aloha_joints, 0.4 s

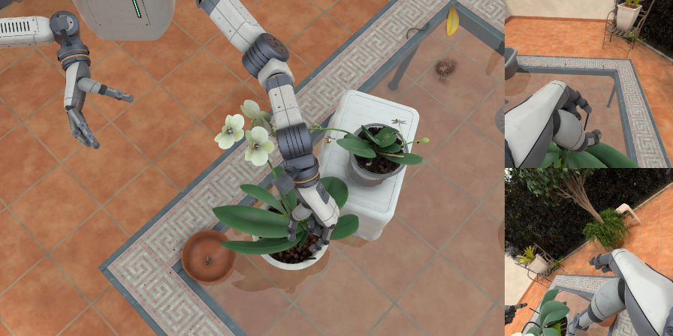R joints 111 35 -102 143 -155 83 8, 422 29 462, 52 81 -27, 82 -56 -10, 96, tips 15 -12 123, 21 106 124, 4 106 125, -13 107 122, -28 104 102. L joints 78 41 -37 47 38 -69 70, 663 428 393, 49 -32 -81, -44 -89 8, 18, tips 15 -23 124, 15 -71 126, 7 -43 74, -10 -41 66, -21 -39 59. Torso joints 630. Camera 874 323 1379, -35 0 -94, 0 100 0
[1.353, 0.717, -0.643, 0.812, 0.658, -1.200, 1.213, 0.19, 0.015, -0.023, 0.124, 0.015, -0.071, 0.126, 0.007, -0.043, 0.074, -0.010, -0.041, 0.066, -0.021, -0.039, 0.059, 1.932, 0.603, -1.789, 2.498, -2.708, 1.451, 0.133, 1.00, 0.015, -0.012, 0.123, 0.021, 0.106, 0.124, 0.004, 0.106, 0.125, -0.013, 0.107, 0.122, -0.028, 0.104, 0.102, 0.630]

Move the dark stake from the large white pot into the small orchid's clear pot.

[1.294, 0.734, -0.567, 0.637, 0.754, -1.010, 1.056, 0.19, 0.014, -0.023, 0.124, 0.015, -0.070, 0.126, 0.007, -0.043, 0.074, -0.010, -0.041, 0.066, -0.021, -0.039, 0.059, 1.932, 0.603, -1.789, 2.498, -2.708, 1.452, 0.133, 1.00, 0.015, -0.012, 0.123, 0.021, 0.106, 0.124, 0.004, 0.106, 0.125, -0.013, 0.107, 0.122, -0.028, 0.104, 0.102, 0.630]
